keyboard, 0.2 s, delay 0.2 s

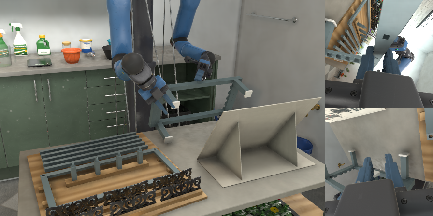R 28 427 1082, 55 80 24, -77 60 -23, 24. L 162 402 1343, -32 27 -91, 13 -94 -32, 20. Base. Camera 1492, 1 37 93, 100 -2 0

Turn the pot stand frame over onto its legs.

R> a53 f20 s9 i2 e10 j4 L> d2 f1 s3 i9 j3 x20
